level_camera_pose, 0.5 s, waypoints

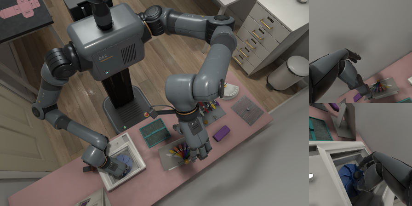R -147 989 43, 0 100 0, 89 0 -47, 24, tips 17 19 123, 26 74 125, 6 44 75, -13 41 66. L 120 582 102, 0 100 0, -54 0 84, 96, tips 17 13 122, 29 -106 123, 6 -107 125, -18 -107 121. Base. Camera 1043, 3 92 38, 100 -3 0
R463747261500600500589500453024t500500500i500500500m500500500r500500500 L530645275500600500446500584096t500500500i500500500m500500500r500500500 B500500500

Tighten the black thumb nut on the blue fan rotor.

R464747261500600500589500453016t500505500i500495500 L530646276
